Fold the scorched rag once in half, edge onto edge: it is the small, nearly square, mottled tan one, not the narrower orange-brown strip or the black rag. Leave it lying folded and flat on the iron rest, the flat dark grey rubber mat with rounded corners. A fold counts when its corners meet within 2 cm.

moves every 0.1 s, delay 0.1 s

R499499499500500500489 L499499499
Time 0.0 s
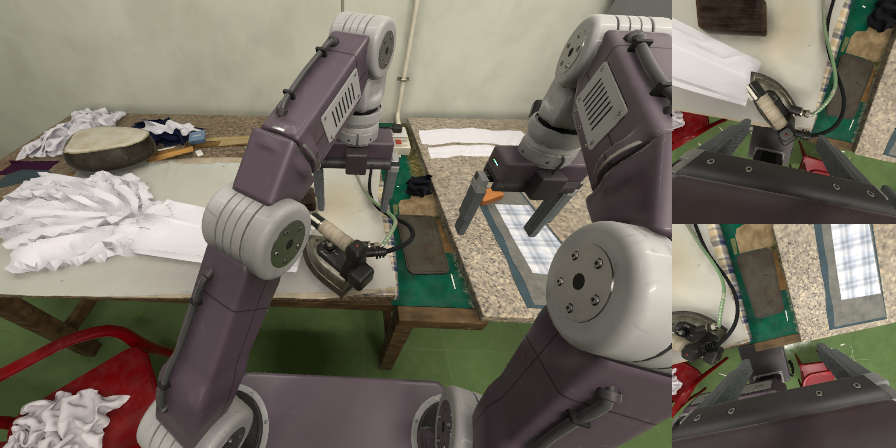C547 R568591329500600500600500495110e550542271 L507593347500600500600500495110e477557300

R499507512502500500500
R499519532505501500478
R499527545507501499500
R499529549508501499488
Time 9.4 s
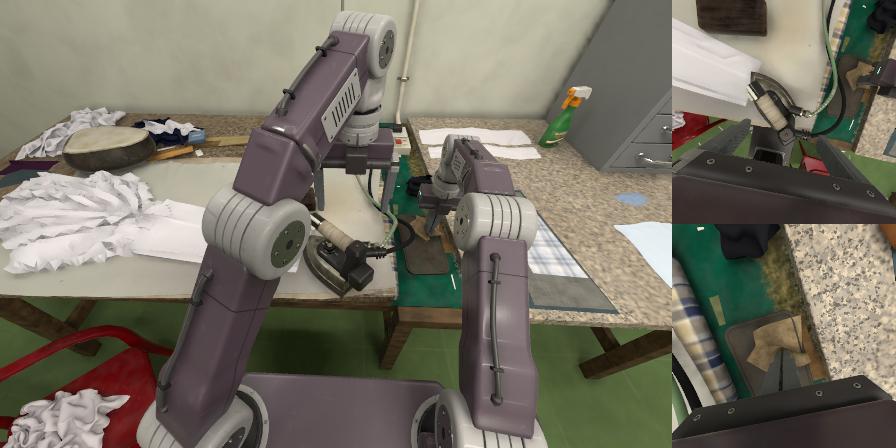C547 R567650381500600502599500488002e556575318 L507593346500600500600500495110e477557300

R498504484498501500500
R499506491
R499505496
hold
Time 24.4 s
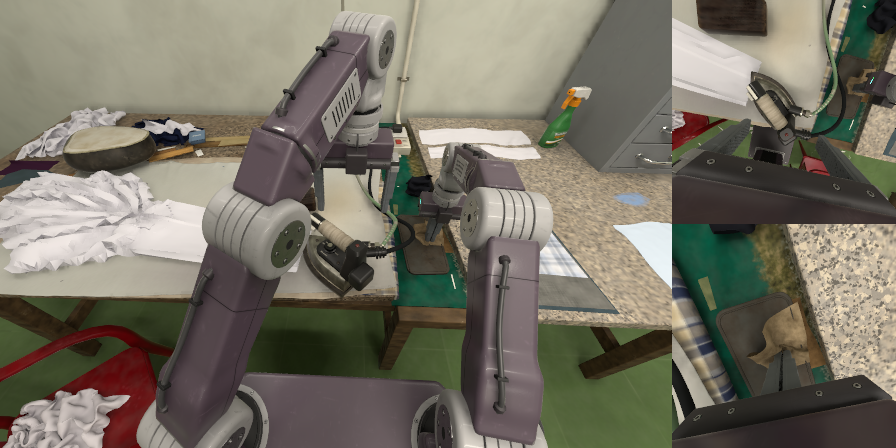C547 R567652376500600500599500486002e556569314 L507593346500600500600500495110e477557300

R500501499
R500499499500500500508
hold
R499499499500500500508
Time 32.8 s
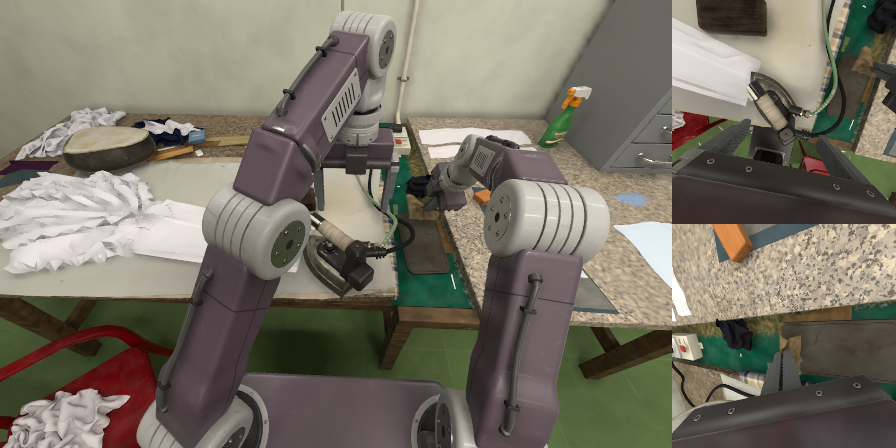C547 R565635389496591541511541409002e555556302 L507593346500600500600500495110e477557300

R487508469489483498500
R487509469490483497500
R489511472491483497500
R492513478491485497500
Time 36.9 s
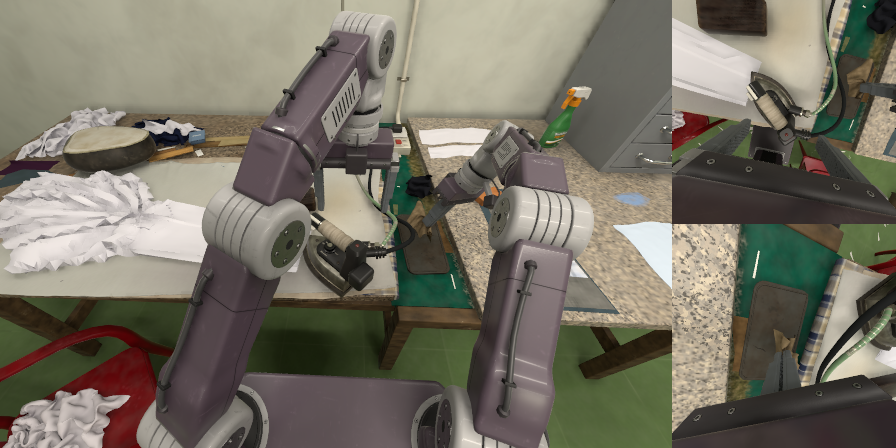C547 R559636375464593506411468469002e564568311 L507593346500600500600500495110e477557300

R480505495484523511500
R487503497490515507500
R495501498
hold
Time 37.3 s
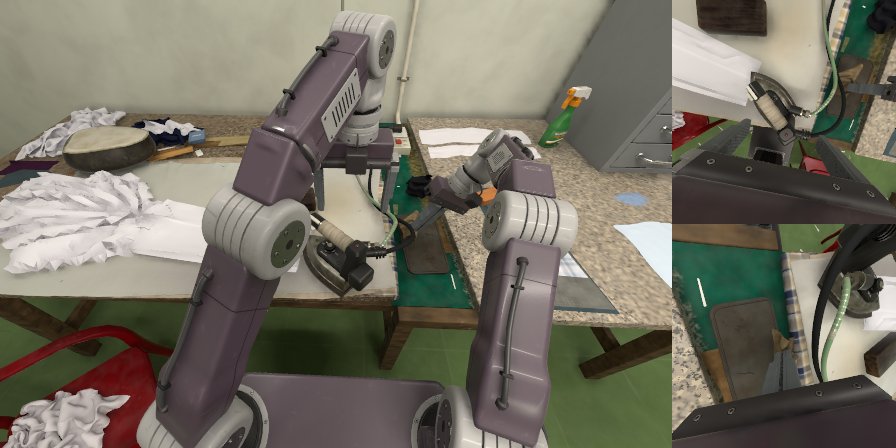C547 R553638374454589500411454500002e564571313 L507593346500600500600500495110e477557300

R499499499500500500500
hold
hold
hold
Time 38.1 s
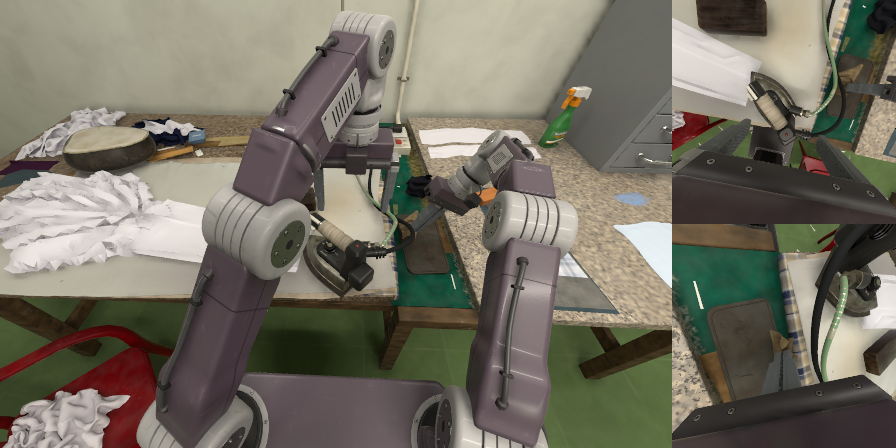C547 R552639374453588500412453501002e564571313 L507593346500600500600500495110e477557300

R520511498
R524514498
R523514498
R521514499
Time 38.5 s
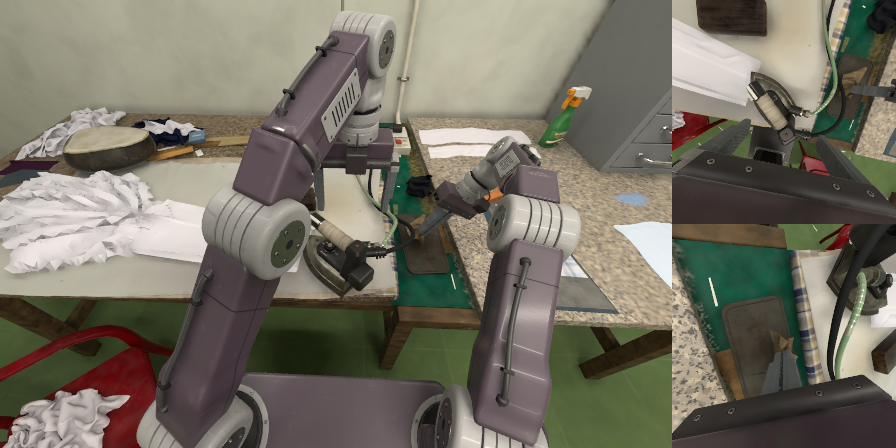C547 R559643373453588500412453501002e568574314 L507593346500600500600500495110e477557300

R520514499
R518513498
R514510498
R508505499
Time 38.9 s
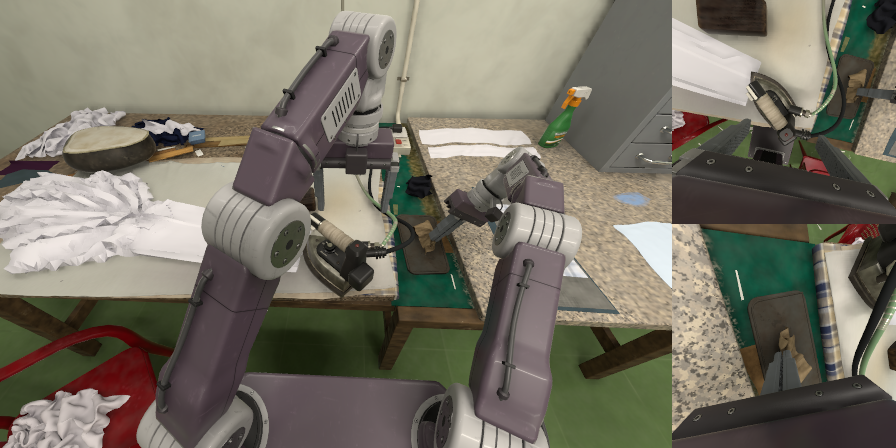C547 R568649373453588500412453500002e573580316 L507593346500600500600500495110e477557300

hold
R499499499
hold
hold
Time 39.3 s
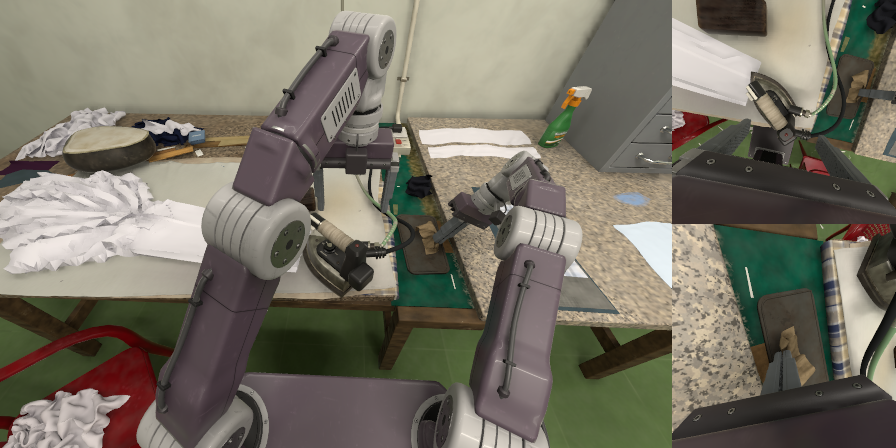C547 R570650373453588500412453501002e574581316 L507593346500600500600500495110e477557300

hold
R499499494
R499499489
R499498487
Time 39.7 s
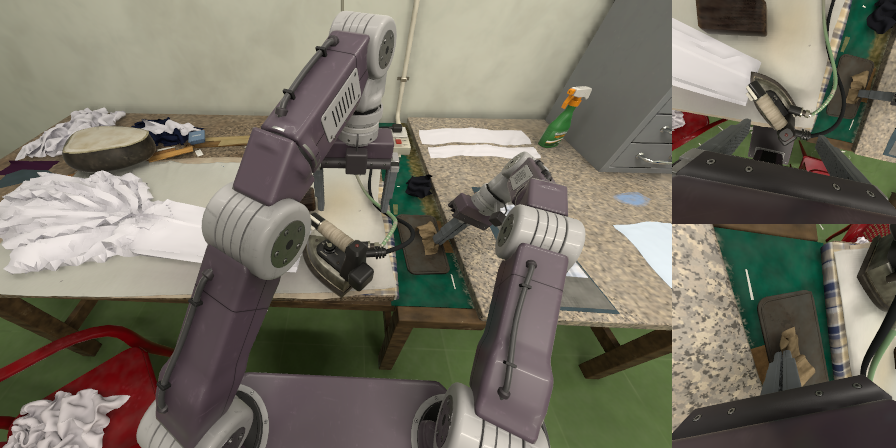C547 R570651371453588501412453500002e574579314 L507593346500600500600500495110e477557300

R499498487
R499498487
R499499486
R499499486
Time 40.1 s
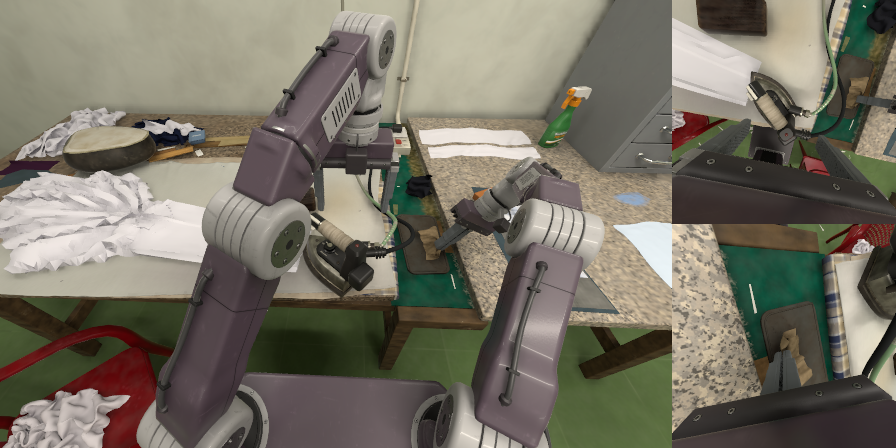C547 R570650366453588501412453500002e574574312 L507593346500600500600500495110e477557300

R499498487
R498498492
R499499496
hold
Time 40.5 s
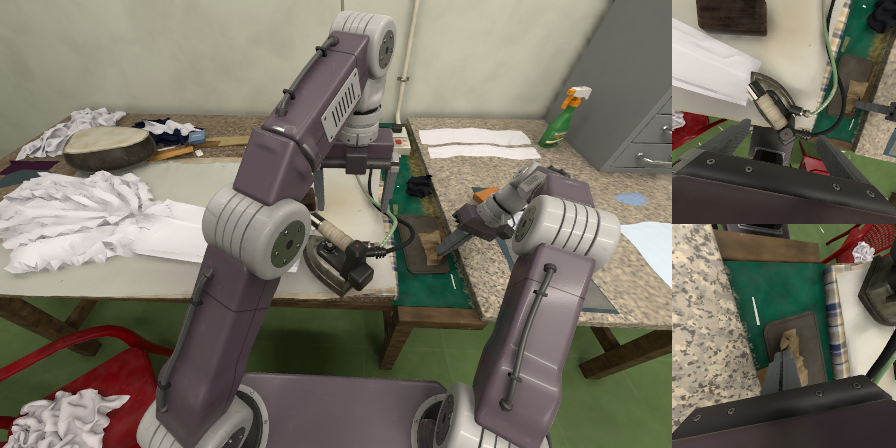C547 R570650362453588500412453501002e573570309 L507593346500600500600500495110e477557300

R499499499
hold
R499499499500500500511
hold
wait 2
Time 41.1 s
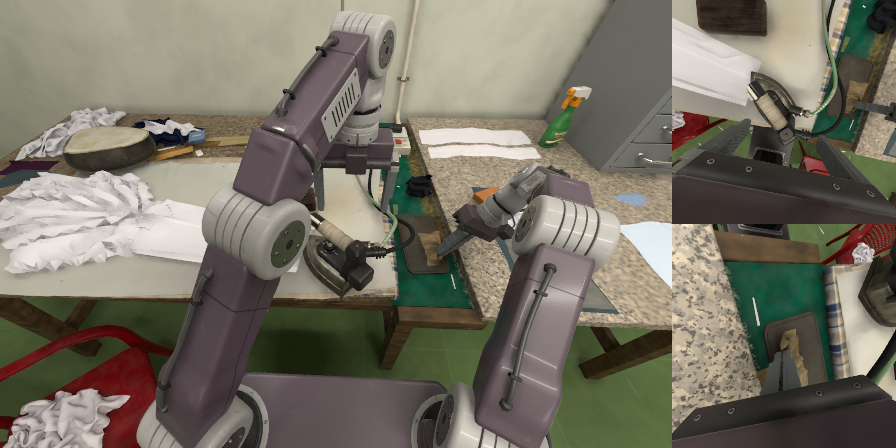C547 R570650362453588500412453500005e573570309 L507593346500600500600500495110e477557300

R500497500500500499505
R505487499500500498500
R510475498500500496521
R510464496500500491500
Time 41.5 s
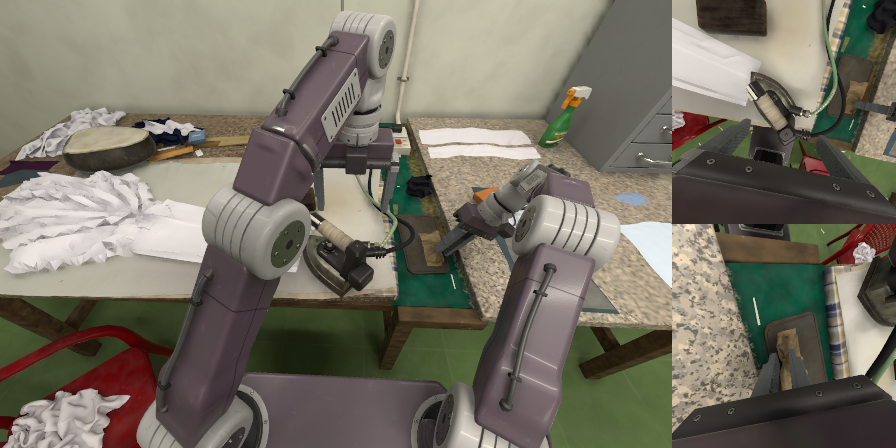C547 R571648362454589500411454501018e573569308 L507593346500600500600500495110e477557300

R507456493500500486521
R504451491500500483500
R503453491500500484500
R501470494500500490500
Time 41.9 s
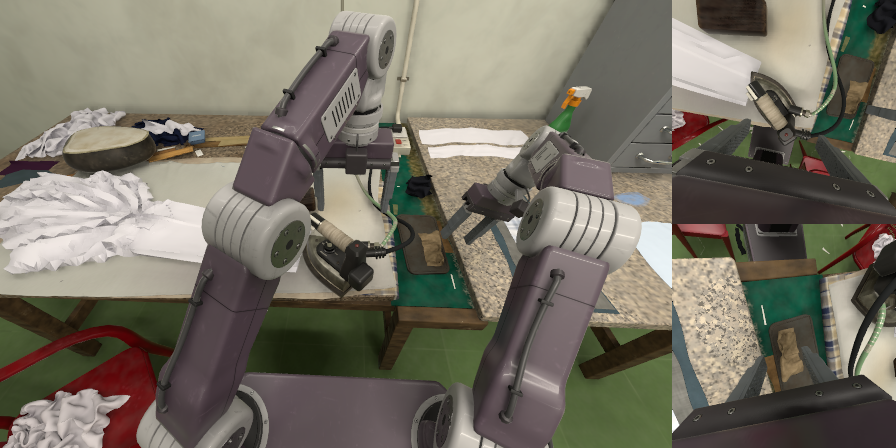C547 R575631360471596501404471501060e567560302 L507593346500600500600500495110e477557300

hold
hold
hold
R491512510500499501481
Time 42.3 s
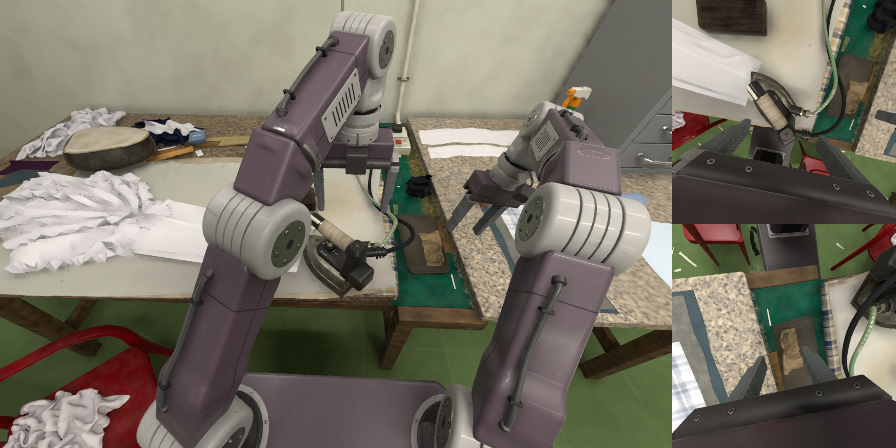C547 R575624359479598501402479501060e564557300 L507593346500600500600500495110e477557300

R483524521500498503461
R479530526500498504500
R479530527500498504479
R479530526500498504500
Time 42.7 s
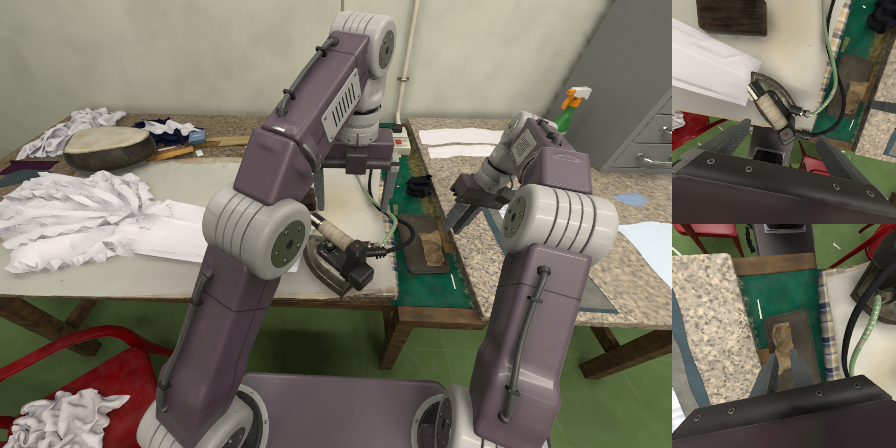C547 R570632366476597499403476499021e564563307 L507593346500600500600500495110e477557300

R480530524501498504500
R485529517
R490527510
R495521504
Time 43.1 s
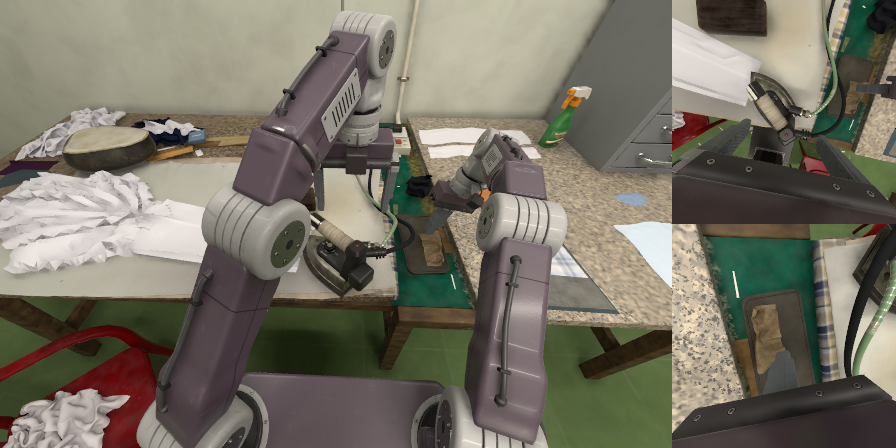C547 R563645376471596498404471496000e564574316 L507593346500600500600500495110e477557300

R498514501
R502507500500502500500
R505502500500504500500
R507499500500505500500
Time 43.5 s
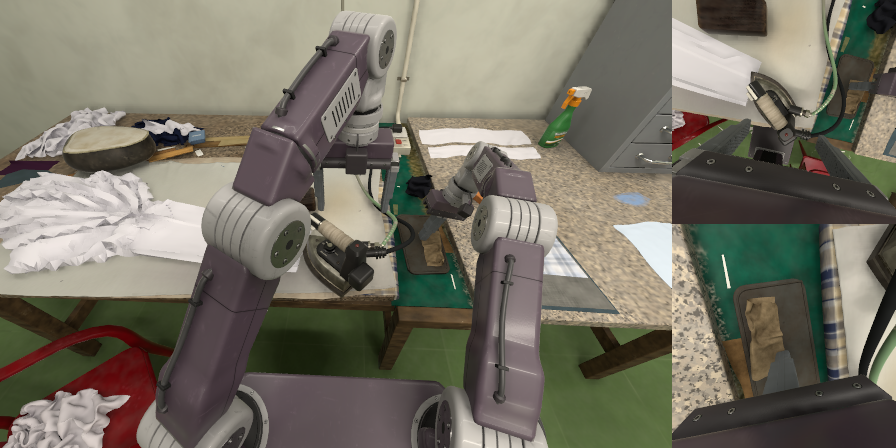C547 R562652377471596499404471497000e564577317 L507593346500600500600500495110e477557300

R508500500500505500500
R507500500500505500500
R507499499501505500500
R507500499501505499500
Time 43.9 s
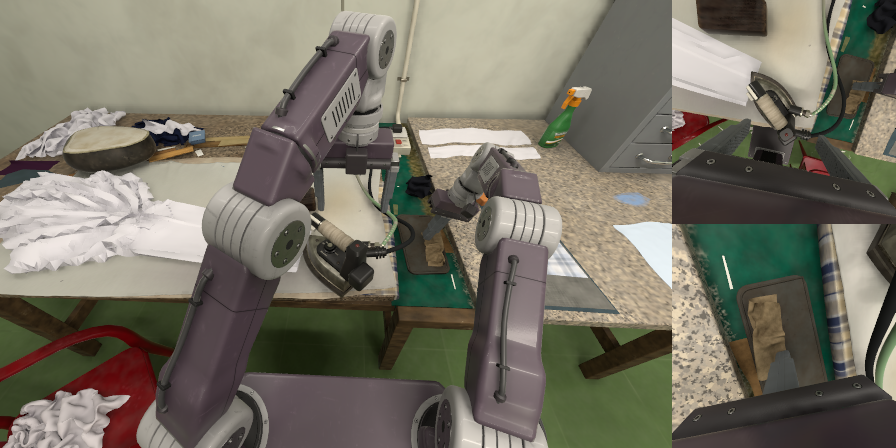C547 R565652377470595501405470504000e565577317 L507593346500600500600500495110e477557300

R507500499500505499500
R508500499500505499500
R507500500500505500500
R505500500
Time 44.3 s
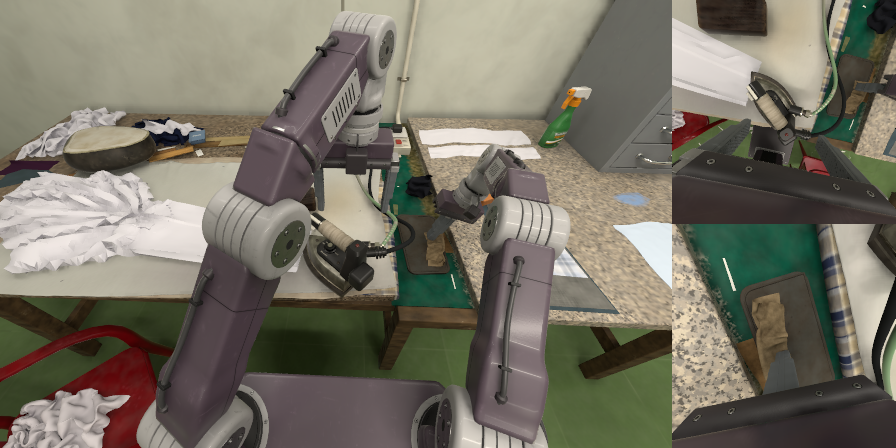C547 R568652377471596504405471511000e567575316 L507593346500600500600500495110e477557300

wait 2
R500500499
hold
R502500499
R503498498
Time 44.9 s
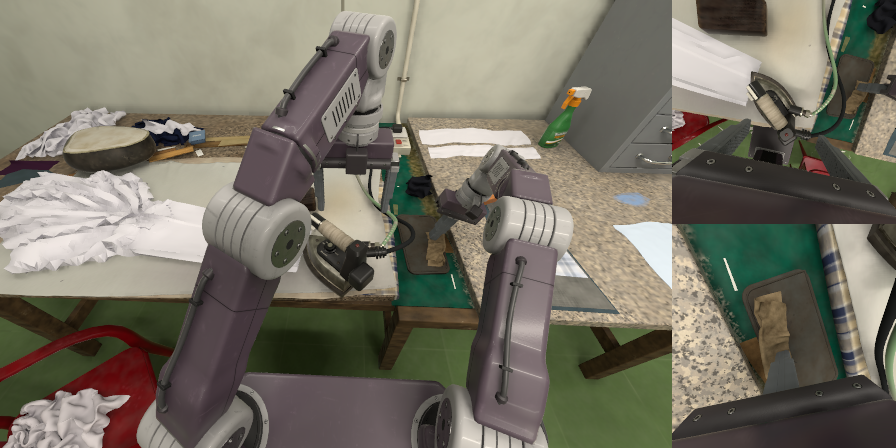C547 R569652377471595504405470514000e567576316 L507593346500600500600500495110e477557300

R502490497
R499482495
R493481487500500501500
R487487477500501502500
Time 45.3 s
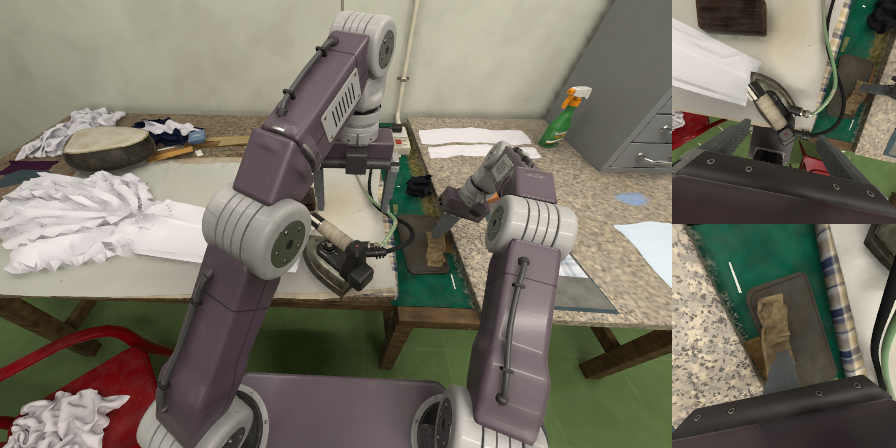C547 R570648376471596504405471514000e567574314 L507593346500600500600500495110e477557300

R484494470500501503500
R484499469500500503500
R488507476500500502500
R493513487
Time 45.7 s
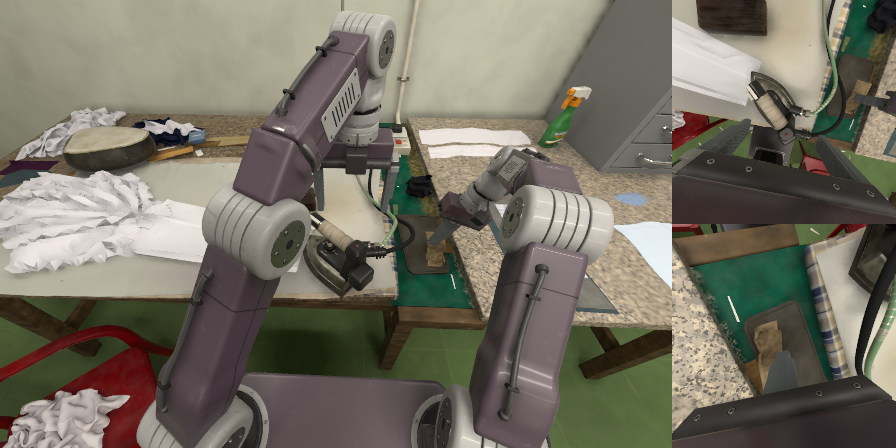C547 R564646366468594505407467514000e564562306 L507593346500600500600500495110e477557300

R497515494
R498512497500499501500
R500506497500496500500
R502500496500493500500
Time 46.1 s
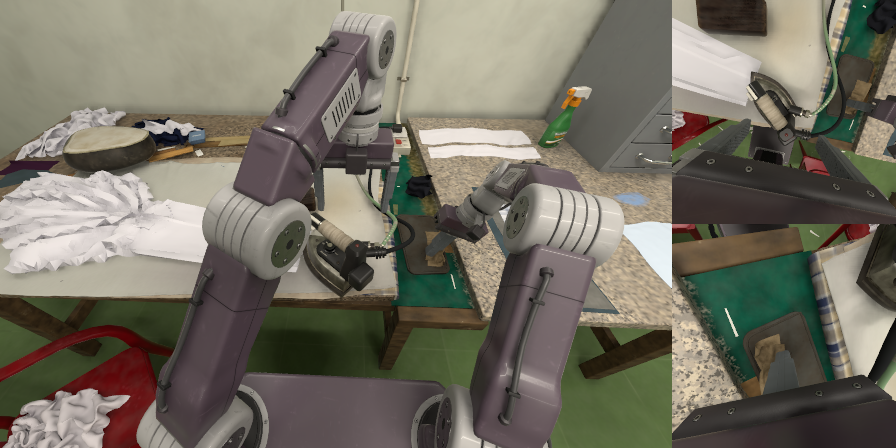C547 R562652362466594505407466514000e564561304 L507593346500600500600500495110e477557300

R503502496500491500500
R504500496500490500500
R503499495500490500500
R503500495500491500500
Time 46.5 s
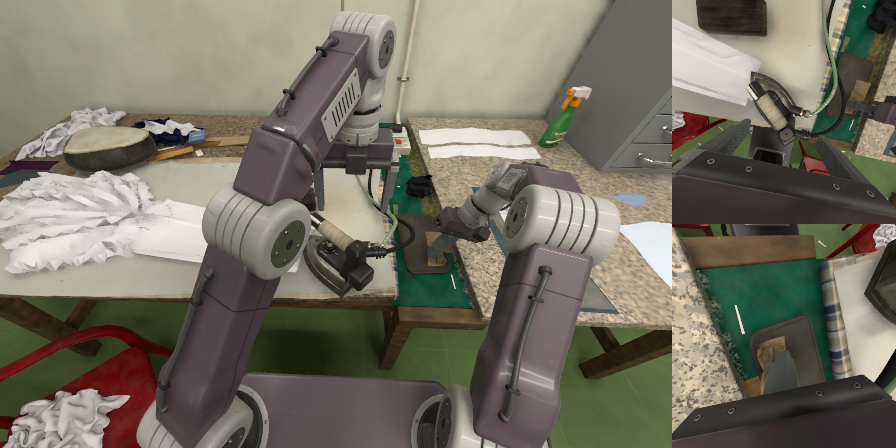C547 R564652361466594501406466501000e565563306 L507593346500600500600500495110e477557300

hold
hold
hold
R500488498
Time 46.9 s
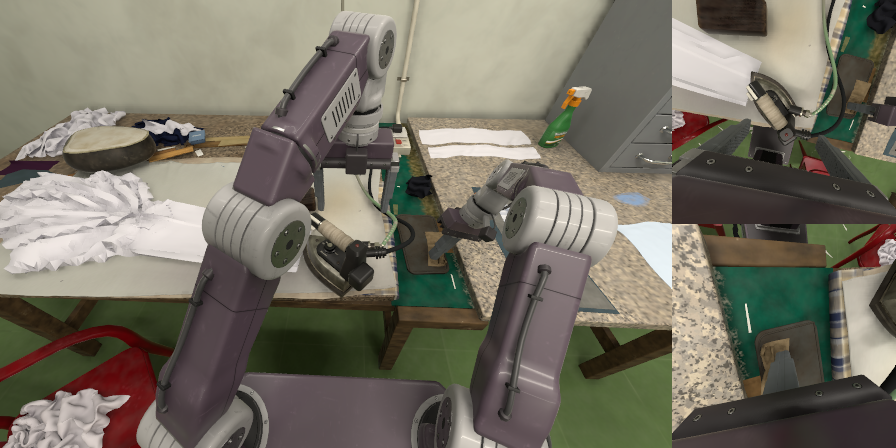C547 R565652360466594499406466495000e566563306 L507593346500600500600500495110e477557300

R502476498500499499525
R507467498500500497500
R511464498500501496540
R515461498500502495540
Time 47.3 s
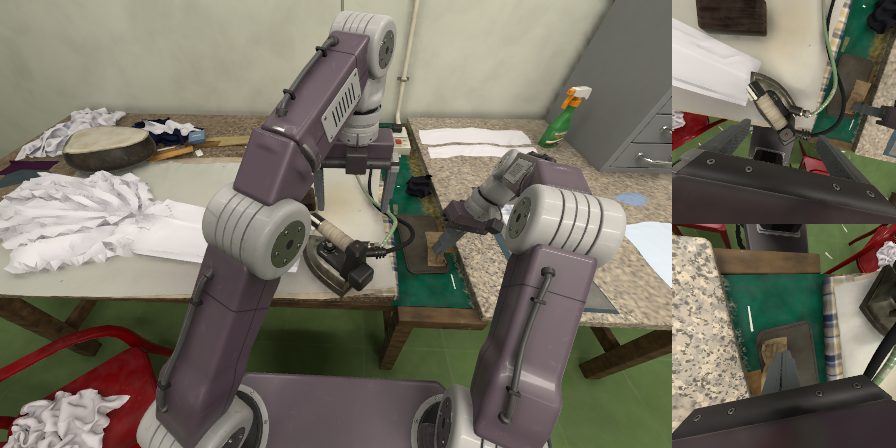C547 R566644359467595498406467495016e565561304 L507593346500600500600500495110e477557300

R517460497500502494540
R518460497500501493539
R516462496500501493500
R510476497
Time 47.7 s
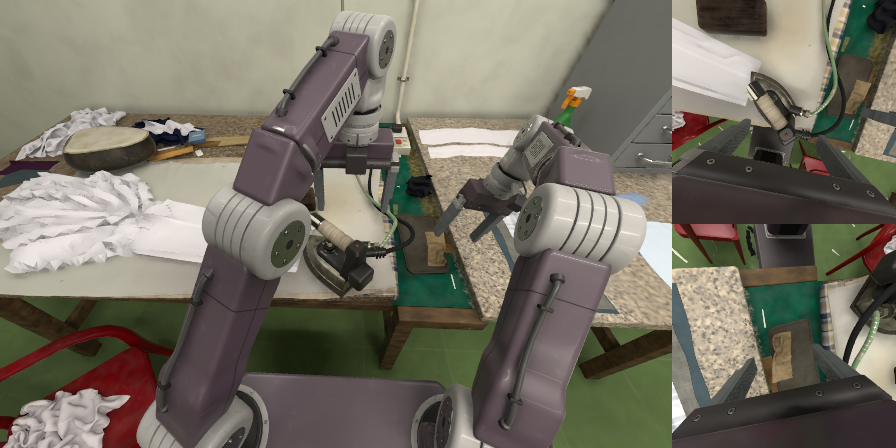C547 R573627359475597500403475497095e564558301 L507593346500600500600500495110e477557300

R503491498
hold
hold
R499499500
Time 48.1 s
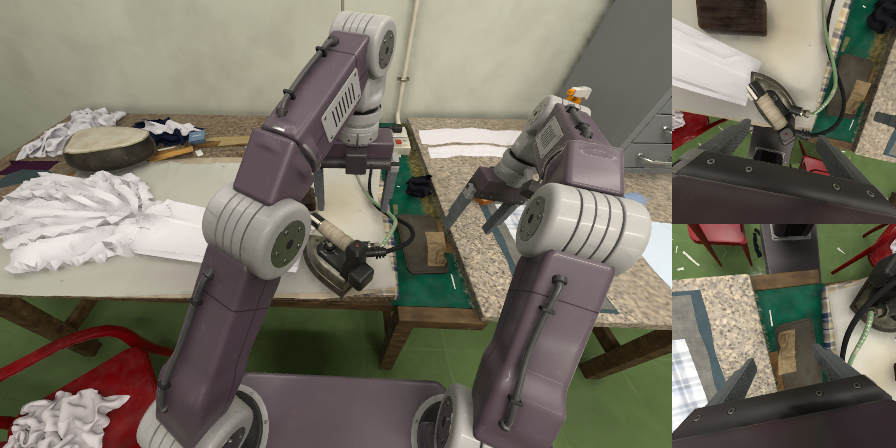C547 R576621358479598500402479498095e565558300 L507593346500600500600500495110e477557300

hold
hold
hold
hold
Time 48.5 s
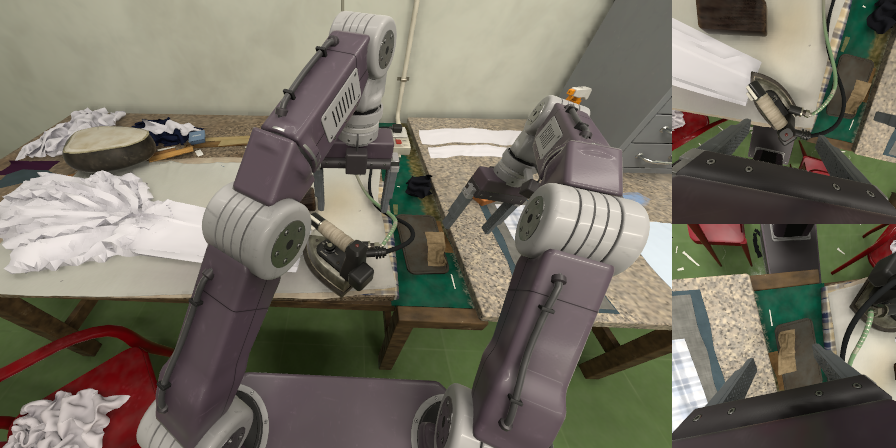C547 R576621358479598499402479498095e565558300 L507593346500600500600500495110e477557300

hold
hold
hold
hold
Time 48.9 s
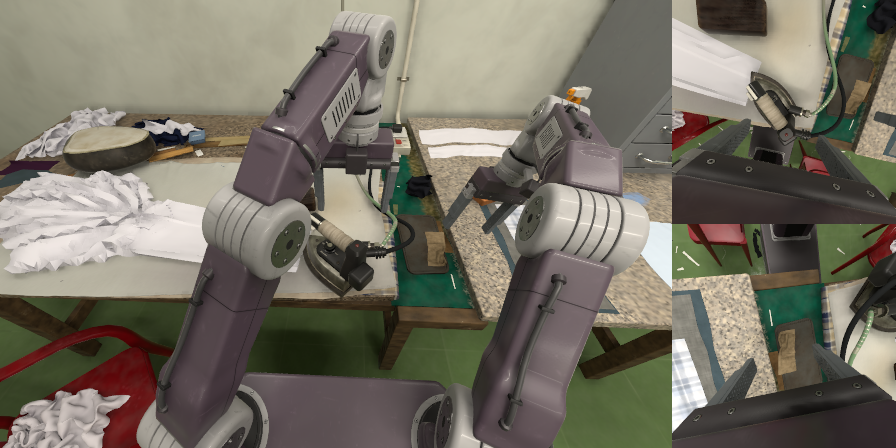C547 R576621358479598499402479498095e565558300 L507593346500600500600500495110e477557300

done
